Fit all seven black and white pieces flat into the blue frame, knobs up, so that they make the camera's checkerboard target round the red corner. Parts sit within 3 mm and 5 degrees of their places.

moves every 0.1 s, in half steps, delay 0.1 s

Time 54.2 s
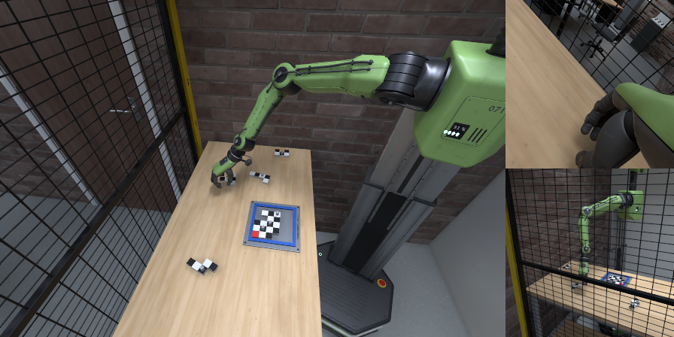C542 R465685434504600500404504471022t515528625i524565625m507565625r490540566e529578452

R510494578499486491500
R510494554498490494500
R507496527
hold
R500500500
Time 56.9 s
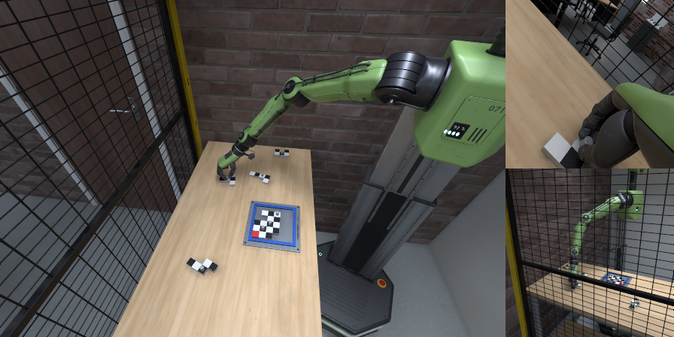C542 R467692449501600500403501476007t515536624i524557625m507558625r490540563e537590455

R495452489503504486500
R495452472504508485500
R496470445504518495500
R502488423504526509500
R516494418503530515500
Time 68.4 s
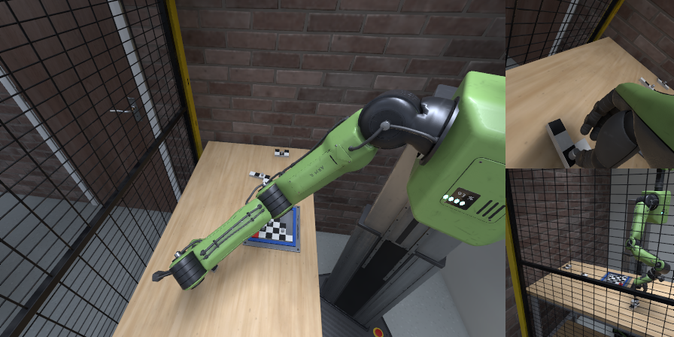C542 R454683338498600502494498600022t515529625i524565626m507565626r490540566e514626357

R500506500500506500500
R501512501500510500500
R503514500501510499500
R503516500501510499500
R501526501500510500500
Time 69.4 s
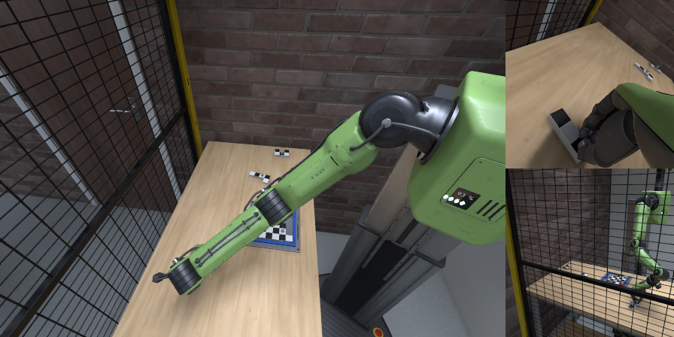C542 R455694339500600502508498600007t515536625i524558626m506559625r490540566e513625350

Rt500504499i499499500m500501500
R500502500t500506498m500501499r500500498
hold
Rt501504499i500499499r500500497
Rr500501498
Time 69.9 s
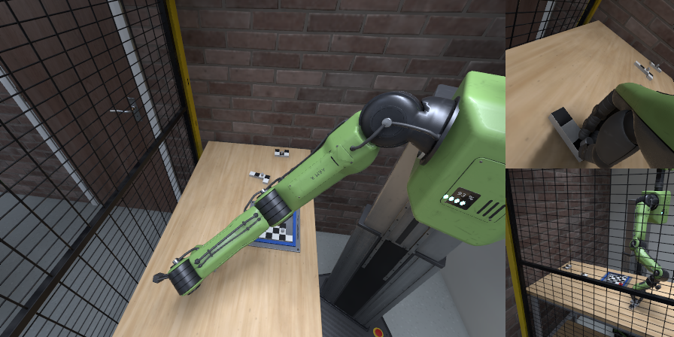C542 R455694339500600502508498600006t515537624i524557625m506559625r490541562e513625350

hold
R500498500
R500480500501500501500
R500460500504498502500
R503450500503488503500
R506454500501478501500
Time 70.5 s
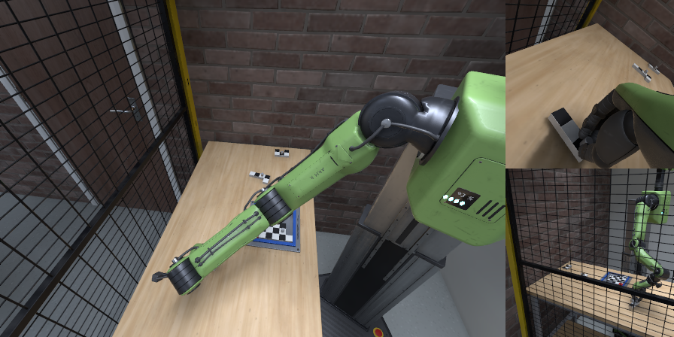C542 R455688339499600503507497600006t515537624i524557625m506560625r490541562e513626354

R511472501499468499500
R514488501497464497500
R517498498496462498500
R517498498496462498500
R519498497497462497500
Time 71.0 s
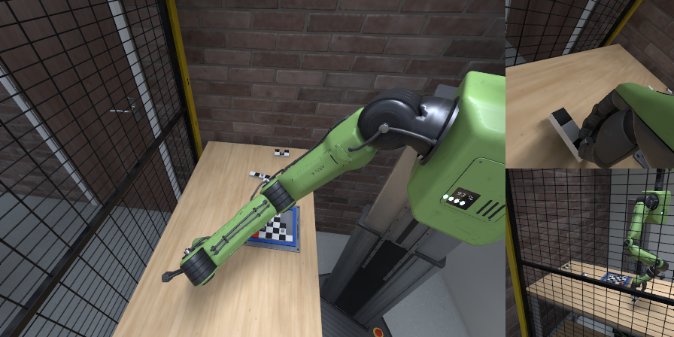C542 R458683339498600501476499597006t515537624i524557625m506560625r490541562e519628366

R521498497497462497500
R521498497499462499500
R523498498497462500500
R524500497497464500500
R526500496499464499500
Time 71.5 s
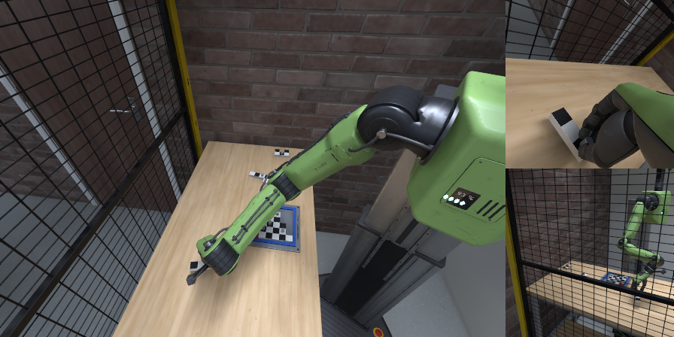C542 R464683338500600498443501582006t515537624i524557625m506560625r490541562e525628377

R526498496499462499500
R527498494499462499500
R527500494499462499500
R530500494499462499500
R530500494497462500500
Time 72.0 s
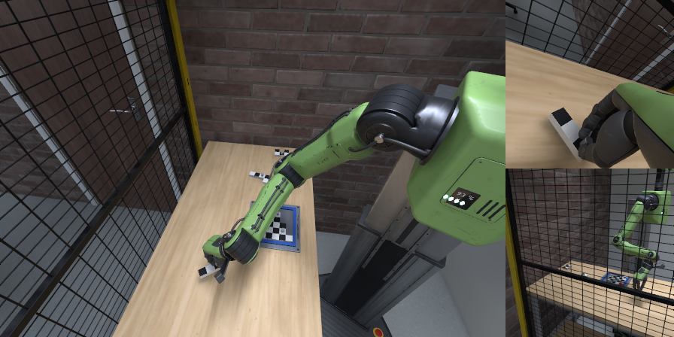C542 R471682337502600498418503557006t515537624i524557625m506560625r490541562e530625388

R533500494497462500500
R534500493499462499500
R536500492499462499500
R536500492499462499500
R537500493499462499500
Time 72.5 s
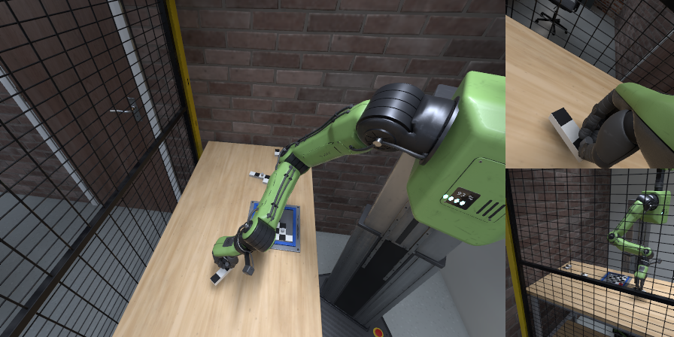C542 R480682336503600498403504525006t515537624i524557625m506560625r490541562e534620399

R539500492499464499500
R540500493499464499500
R543500493499462499500
R543500493499462499500
R544500495497462500500t500502499i499497499
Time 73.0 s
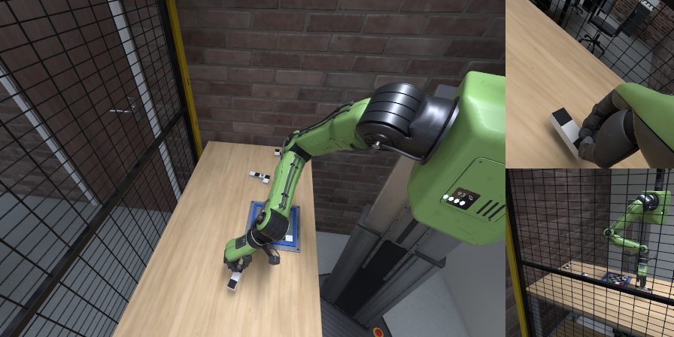C542 R490682334505600499401505490006t515537624i524557625m506560625r490541562e538615407

R546500494497462500500
R547500495497462500500
R550500498497462500500
R550500501497462500500
R550500501496462501500
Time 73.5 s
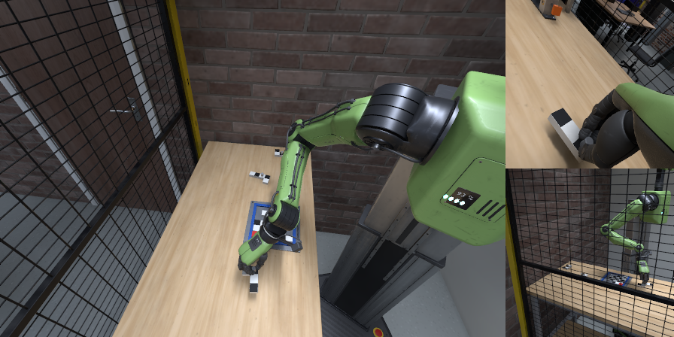C542 R502682333505600498411504455006t515537624i524557625m506560625r490541562e541608414

R552498501496462501500
R552498504494464500500
R554496505493464501500
R552494507494466503500
R541494506496472501500
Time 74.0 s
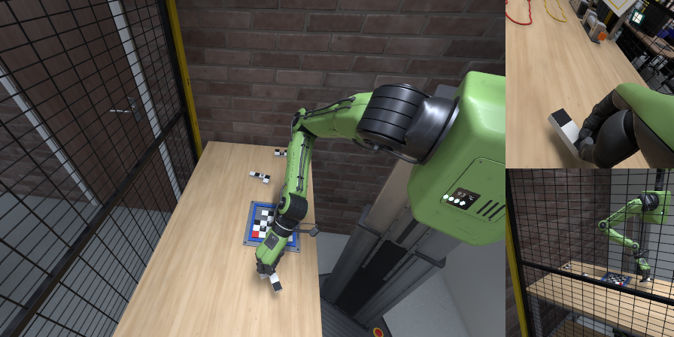C542 R516681334505600496431500427006t515537624i524557625m506560625r490541562e544601420

R529496506496480501500
R515498502
hold
R500498500
hold
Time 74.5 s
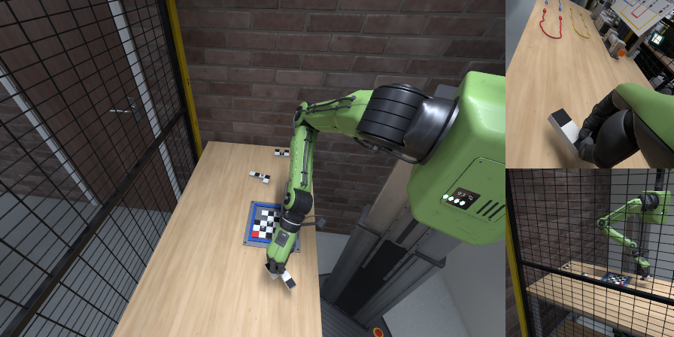C542 R521681334504600494440498420006t515537624i524557625m506560625r490541562e545599421

hold
B500500493
B500500482
B500500468
B500500456
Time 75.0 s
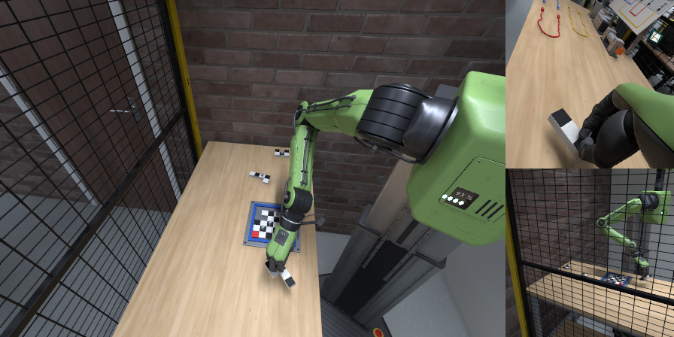C542 R521681337505600494438498422006t515537624i524557625m506560625r490541562e549598425

R501500501 B500500446
B500500437
B500500430
B500500426
B500500423
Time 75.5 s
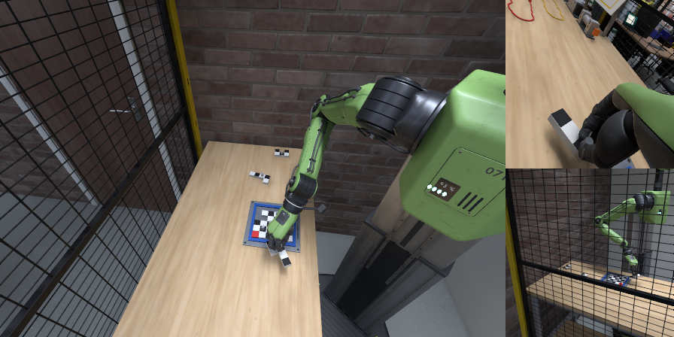C542 R523681357503600493422498438006t515537624i524557625m506560625r490541562e571598436

B500500424
R500500500 B501500426
B501500431
B500500438
B500500447
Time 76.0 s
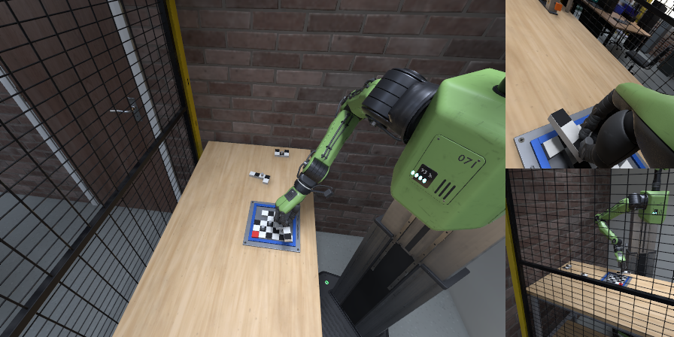C542 R531681380501600492408498461006t515537624i524557625m506560625r490541562e598598443

B500500457
Rt500503500m500498500 B500500470
B500500483
R498498498
hold
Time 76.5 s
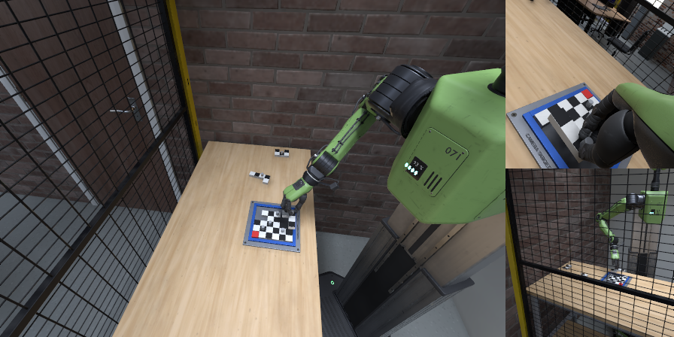C542 R537681389500600492404498473006t515537625i524557625m506559625r490541562e609599444

hold
hold
R497508495505498505500
R492518490511496508500
R494520491i500499500m500498499
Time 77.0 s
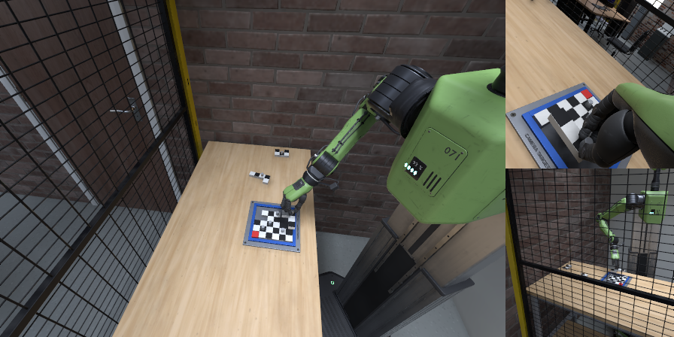C542 R536682388498600495404497472006t515537625i524557625m506559625r490541562e612603439

R499518496502502502500
R500520498500502502500
R502522500
R502514500500500502500
Rt501502499
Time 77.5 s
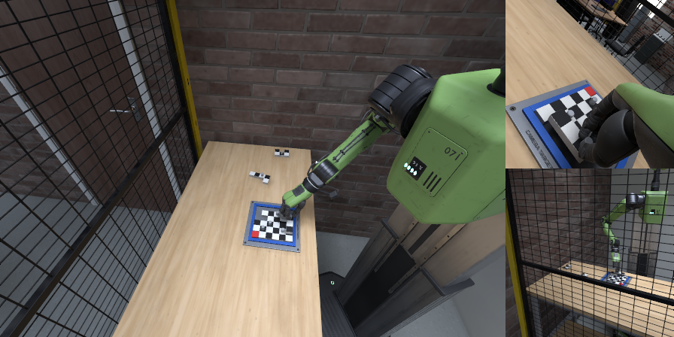C542 R536687387495600497404495472006t515537625i524557626m506559625r490541562e615607434

Rm500499499
hold
hold
R500500500498498502500
R500500502495496505500
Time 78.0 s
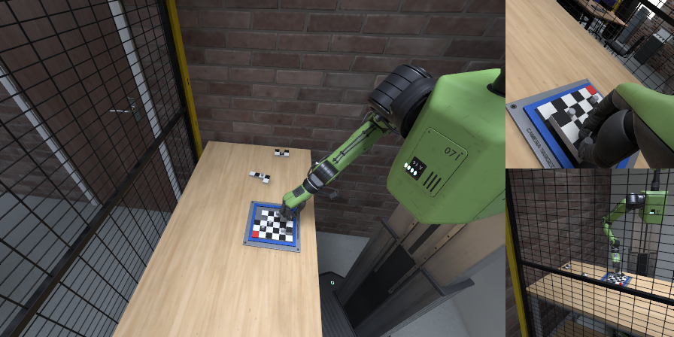C542 R536688387495600497404494472006t516537624i524557626m506559625r490541562e615607434

R502506502495496505500
R502512500
R502514498502500502500
R500516498502500502500
R500514498502500502500
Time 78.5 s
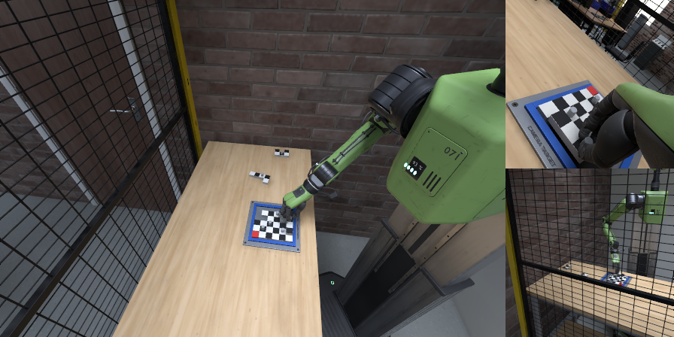C542 R536690388492600494405490470007t516537624i524557626m506559625r490541562e617608432

R500510498
R500506500
R498504500500500502500
hold
hold
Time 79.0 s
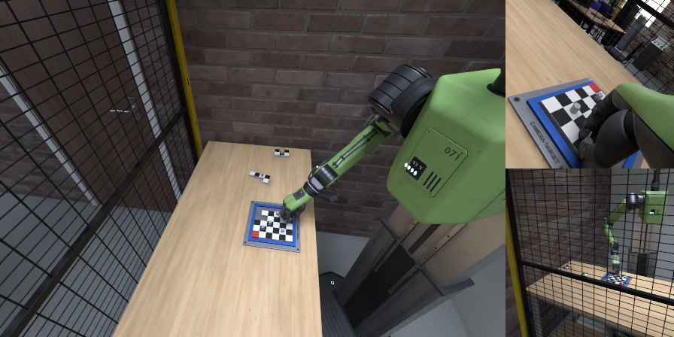C542 R536692387490599495405489470006t516537624i524557626m506559625r490541562e617610430

hold
R502500500
R502500500502500498500t500502500
Rt500501500i500499500m500499500
R500500498500500500500t500499500i500501500m500501500
Rt500498500i500502500m500502500
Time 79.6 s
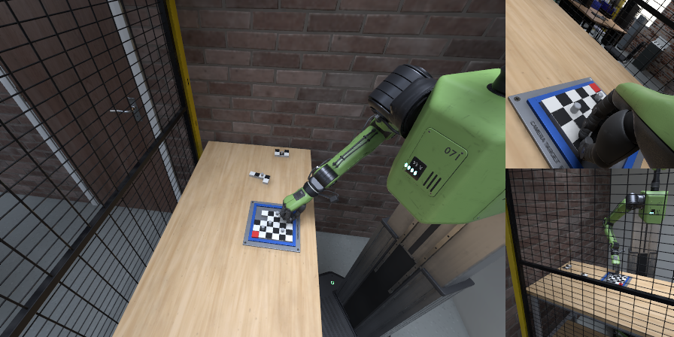C542 R536692387491599495405490470008t515536624i524558626m506560625r490541562e618610430

Rt500497500i500504500m500503500
Rt500497500i500503500
R500500500i500503500m500501500r500500501
Rt500498500m500499500r500499502
Rr500499503
hold
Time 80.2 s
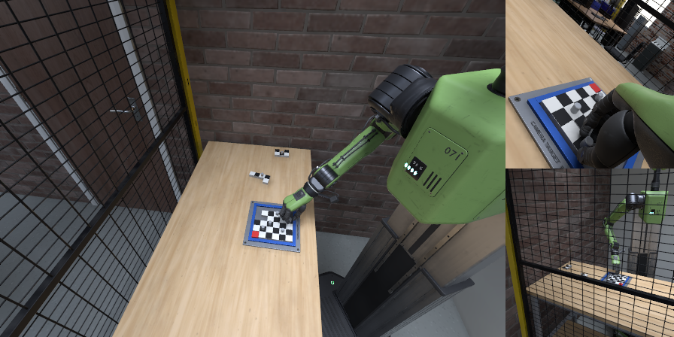C542 R536692387491599495405490470015t515533624i524562626m506562625r490540564e618610430

Rr500500502
hold
Ri500499500
R500496500
R500480500500498498500
R495464505499496496500
R474470534499504492500
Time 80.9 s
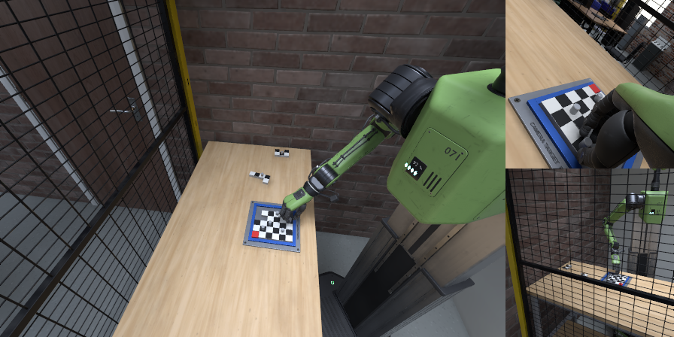C542 R536689387492600495405491469014t515532624i524561626m506561625r490540566e615607434

R450482564502514488500t500496500i500504500m500504500
R436490582504522489500
R437492588504526491500
R445496592504530491500
R450498595505532493500
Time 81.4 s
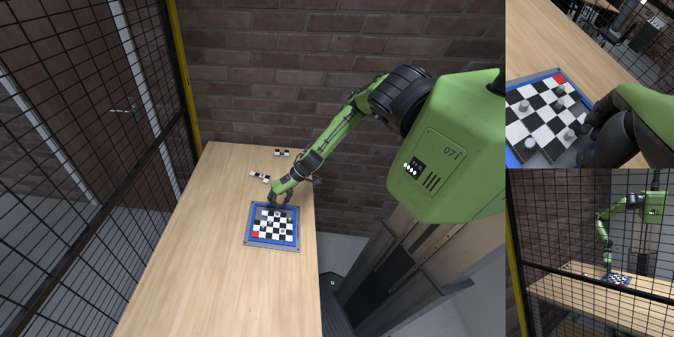C542 R523685407501600497401500485022t515528624i524565626m506565625r490540566e591593451

R456500596505532495500
R462500599505532497500
R467500602505534497500
R474498601505534497500
R480496600504534499500
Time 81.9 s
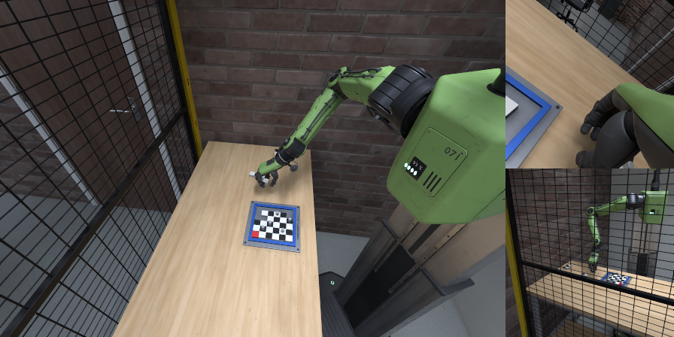C542 R512685433505600500401505515022t515528624i524565626m506565625r490540566e576580456

R485494597506532499500
R490492579506526501500
R494494554504518501500
R497496526502510500500
R499498508
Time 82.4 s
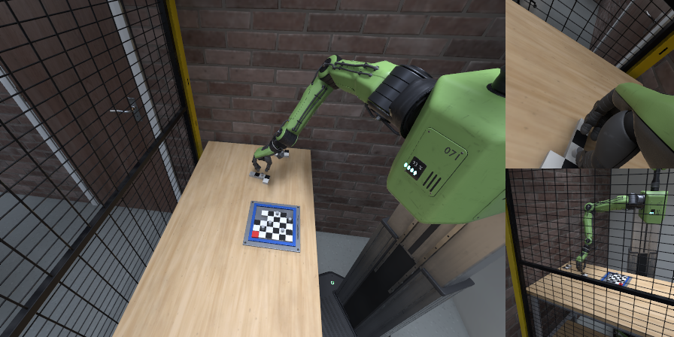C542 R509684454505600502408504538022t515528624i524565626m506565625r490540566e568574457

hold
hold
hold
hold
R502506500500498502500
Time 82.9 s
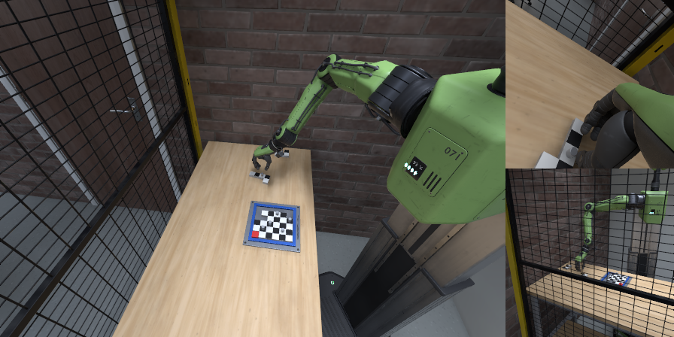C542 R509683454505600502408504538022t515528624i524565626m506565625r490540566e569574457

R504512499500496502500
R504514499497494504500
R502516500497494504500
R502528502499490506500
R500538500499488508500t500505500i500494500m500496500
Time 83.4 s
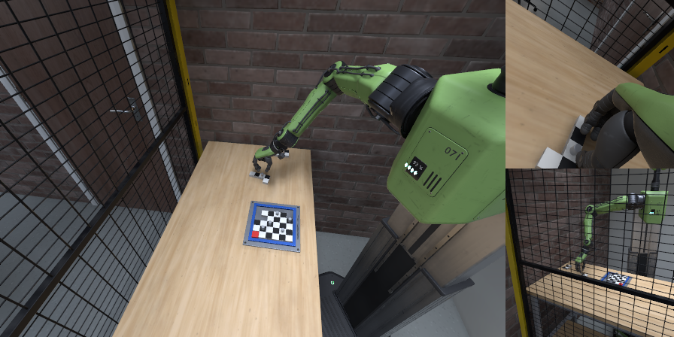C542 R509688455502600501406502533022t515528624i524565626m506565625r490540566e577582456

R500536498499490508500t500506500
R500526498499494506500i500493499m500495500
R498514500t500505500i500493499m500495500
Rt500504500m500495500
Rt499500500i499495500m500495500
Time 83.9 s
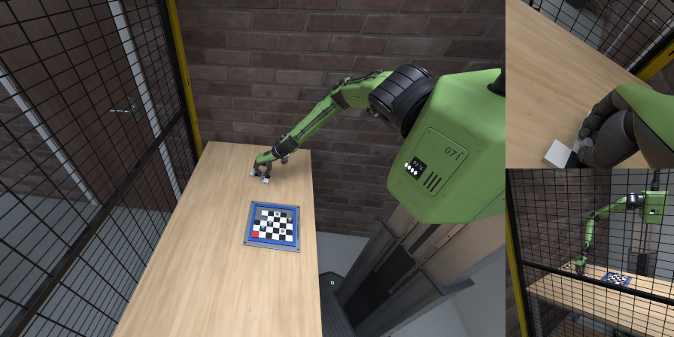C542 R509694454498600500404498528007t515535625i524556625m506558625r490540566e583592452

R500502500t500501500i499500500m500499500
Rt501505498i499500499r500500499
Rm500500499r500500498
Rt501504499i500499500r500500497
hold
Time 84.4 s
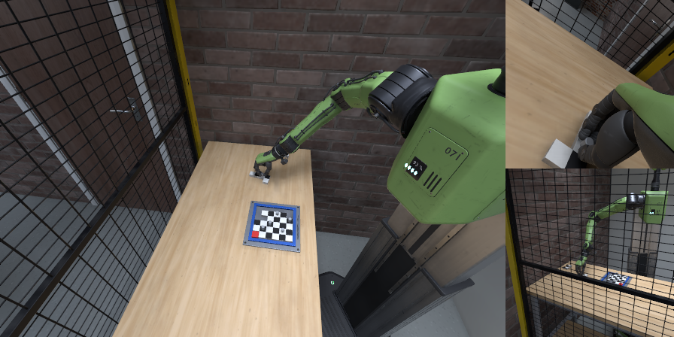C542 R509694454498600500404498528006t515536624i524556625m506558625r490540564e583592452

R500496500
R500484500501500496500
R498468502501502494500
R498456502502506490500
R497452493502510488500
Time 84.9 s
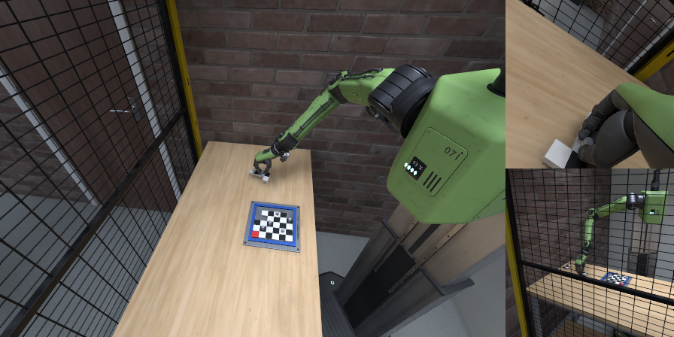C542 R509688455502600501405502530006t515536624i524556626m506558625r490540563e577582456

R495464460501504492500
R495478428500496500500
R500488409499488504500
R506492401497482506500
R512496401497480506500
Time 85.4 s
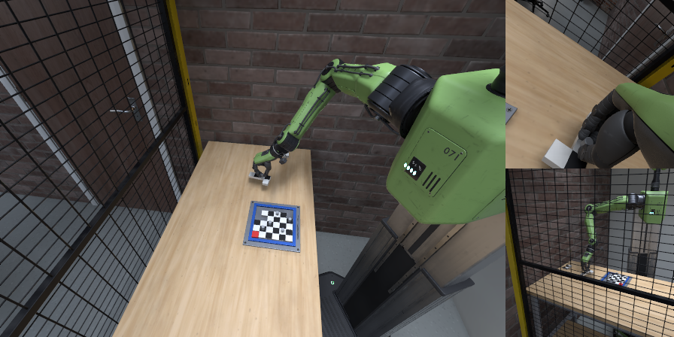C542 R509683437503600501403503525006t515536624i524556626m506558625r490540563e574580456

R518500400497478504500
R524502399495478503500
R526500399495480503500t499502499
R528498401497482504500
R528496401495482505500
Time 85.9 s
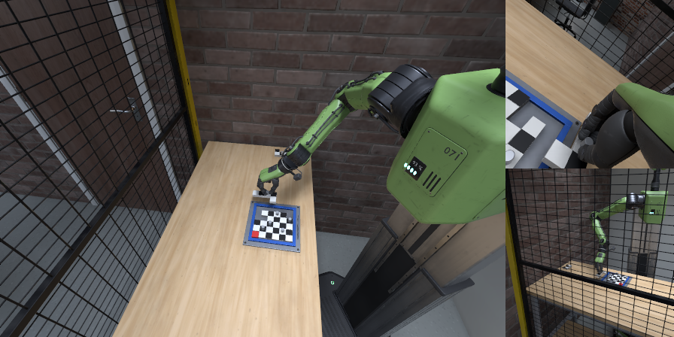C542 R515683410500600499400500507007t515535624i524556626m506558625r490540563e591598449

R530494404495482505500
R528492410495482505500
R523490427495486505500
R517492450495492503500
R511496475498496502500
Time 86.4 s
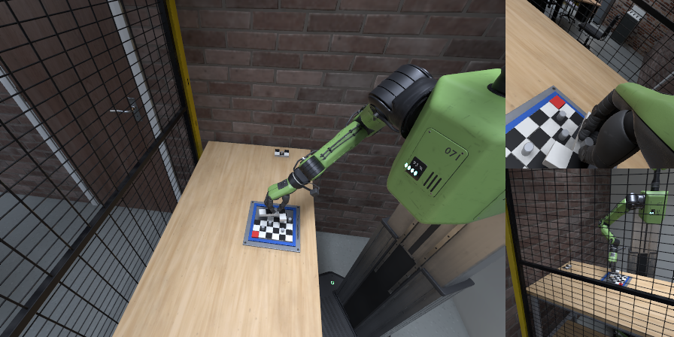C542 R521681388495600495400495493007t514535624i524556626m506558625r490540563e605612435

hold
hold
hold
hold
hold
R502500498
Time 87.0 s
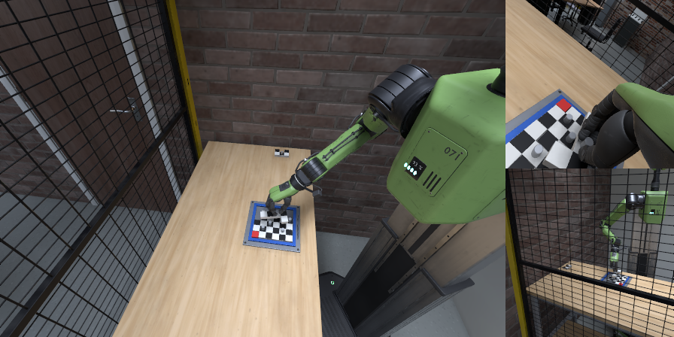C542 R522681388495600494400495493007t514535624i524556626m506558625r490540563e606612434

Rt501503500
hold
hold
hold
B500500498
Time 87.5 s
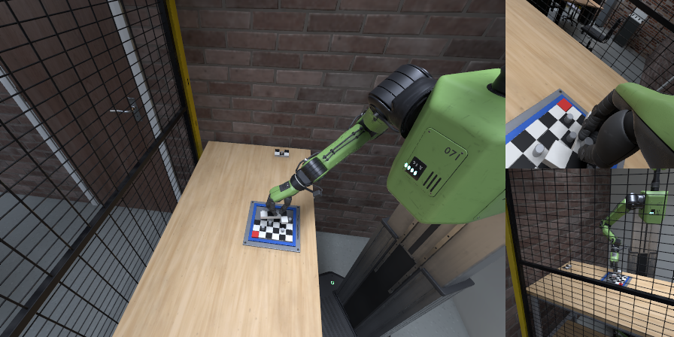C542 R522681387496600494400495493007t515535625i524556626m506558625r490540563e606613434

B500500488
B500500471
B500500456
B500500450
B500500455
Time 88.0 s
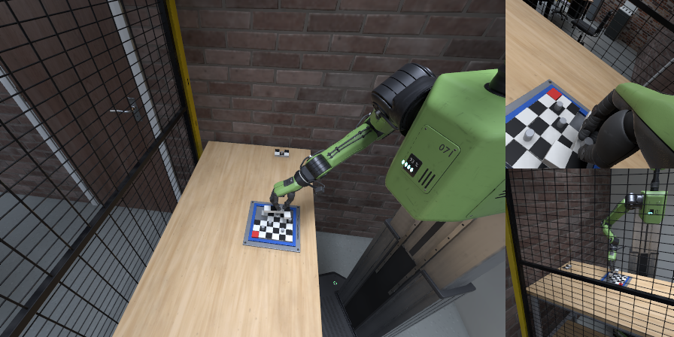C542 R528681397495600495400495504007t515535625i524556626m506558625r490540563e617613433

B500500470
hold
hold
hold
hold
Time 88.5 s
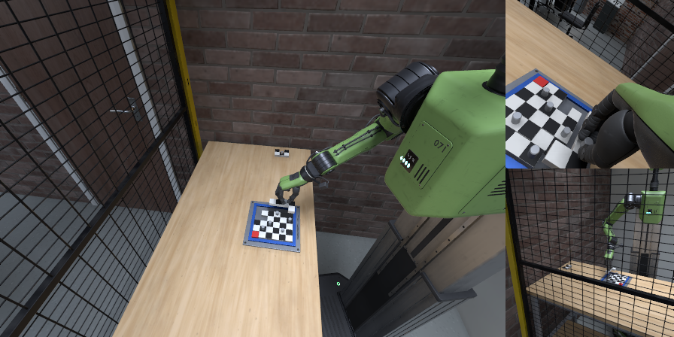C542 R531681401495600495401495509007t515535625i524556626m506558625r490540563e622613433

hold
R500516498
R498532498
R498534498
R498524498
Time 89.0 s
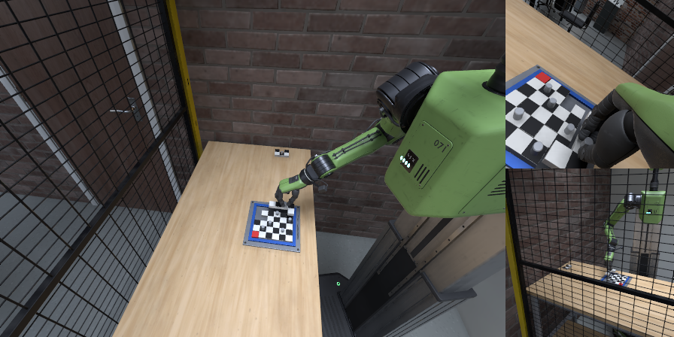C542 R531686401494600495401495509007t515535625i524556626m506558625r490540563e623616428

R500514500
hold
hold
hold
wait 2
R498498500
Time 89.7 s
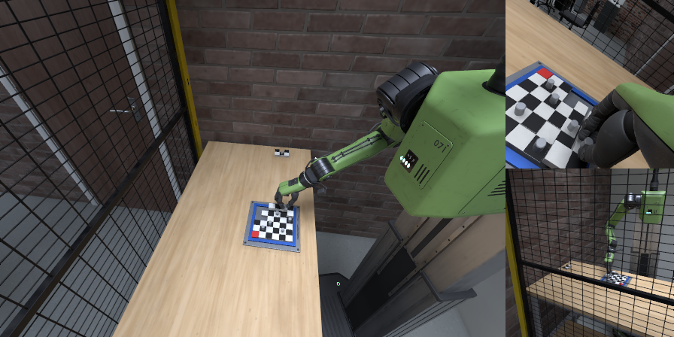C542 R531688401494600495401495509007t515535625i524556626m506558625r490540563e623617427

R498498502
hold
R500500500
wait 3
R500504498
R500508498
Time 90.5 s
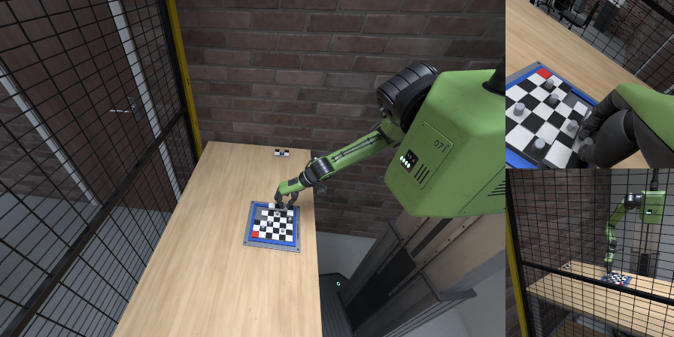C542 R531688401494600496401495510007t515535625i524556626m506558625r490540563e623617427

R500512500
R500514500
R500514498
R500512500
R500510500
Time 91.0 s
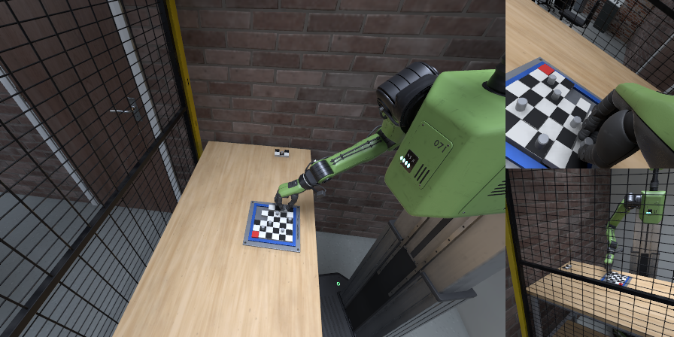C542 R531691401494600496401495510007t515535625i524556626m506558625r490540563e624619424

R500506500
R500504500500500500500
hold
hold
Rt500502499m500499500
Rt500501500i500499500
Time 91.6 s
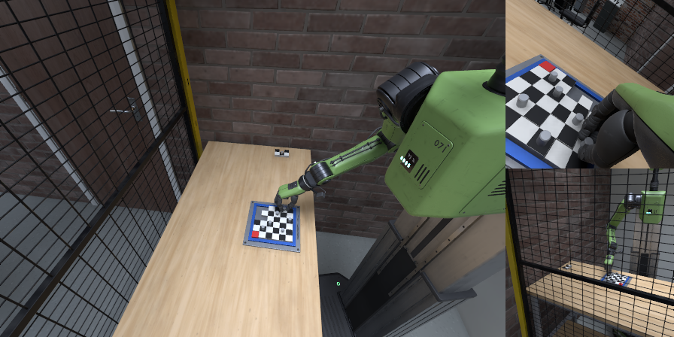C542 R531692401494600496401495510007t515535625i524556626m506558625r490540563e624620423

Rt500499500i500501500m500501500
Rt500498500i500502500m500502500
Rt500496500i500504500m500504500
Rt500496500i500504500m500504500
Rt500496500m500501500
hold
Rt500497500
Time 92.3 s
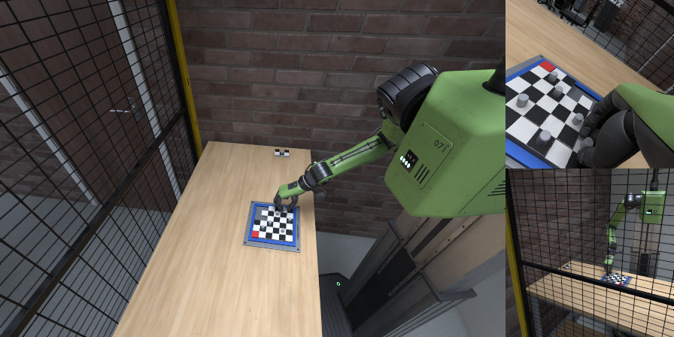C542 R531692401494600496401495510015t515531624i524561626m506562625r490540563e624620423

hold
hold
hold
R500480500t500499501
R496462502
R480468520500512496500t500502500i500501500r500500501
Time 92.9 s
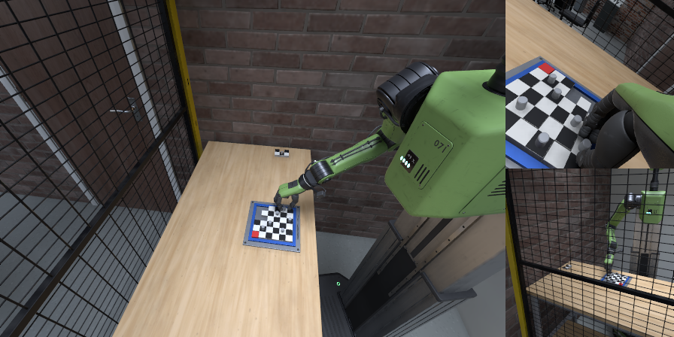C542 R531688401494600496401495510017t515529625i524561626m506562625r490540563e623617426

R465484540500528494500t500499500i500505500m500504500r500500502
R457494551500536492500r500500502
R457496553500538494500t500499500r500500502
R459494553502538494500
R461492556502540496500
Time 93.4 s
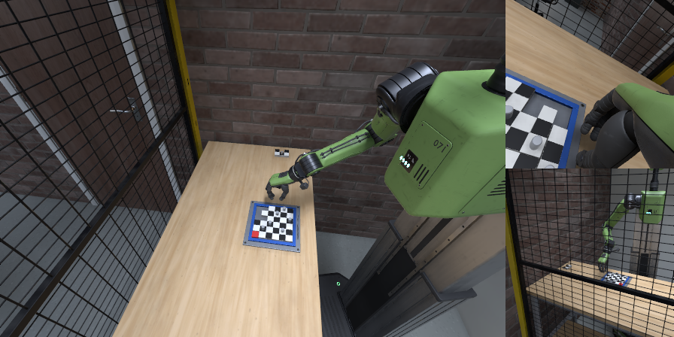C542 R521686414499600497408501540022t515528625i524566626m506565625r490540566e612619431

R465492556502540496500
R467494556502538498500
R469496556504538498500
R471496554504538498500
R475496552504538498500
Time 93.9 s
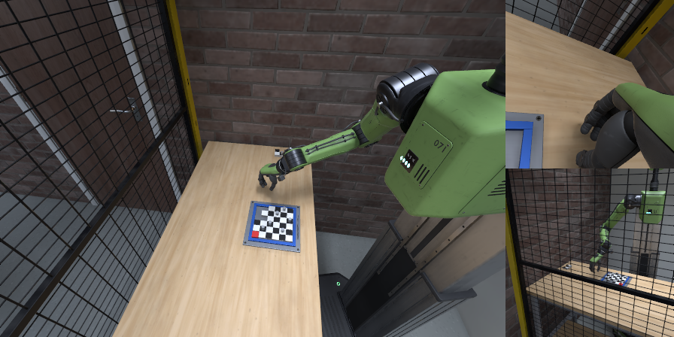C542 R513685428501600498428502570022t515528625i524566626m506565625r490540566e601622432

R477498552504538498500
R479498552504540498500
R479498552502538500500
R481496550504538500500
R483496550504538498500
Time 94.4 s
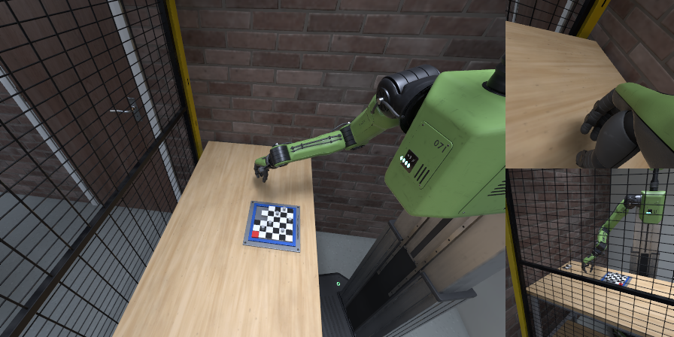C542 R507685441502600500458501591022t515528625i524566626m506565625r490540566e590624431

R485496548504538498500
R487498548502538500500
R489498546502538500500
R489498546502540500500
R491496544502540498500
